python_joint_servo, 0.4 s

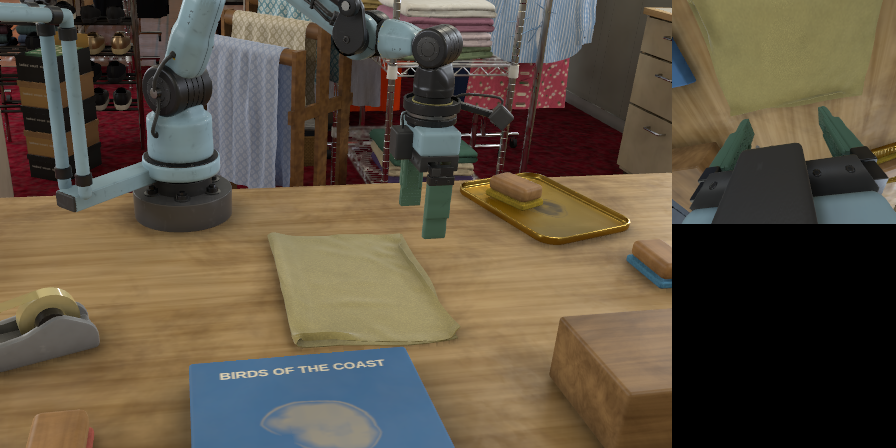R joints 0 24 115 0 90 135, 428 3 118, 0 0 -100, -70 71 0, 94. Camera 808 -797 495, -49 77 -41, 83 55 4
arm.servo_j([-0.005, 0.423, 2.010, 0.003, 1.573, 2.365])
arm.gripper.move(0.094)

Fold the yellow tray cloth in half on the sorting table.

finish()
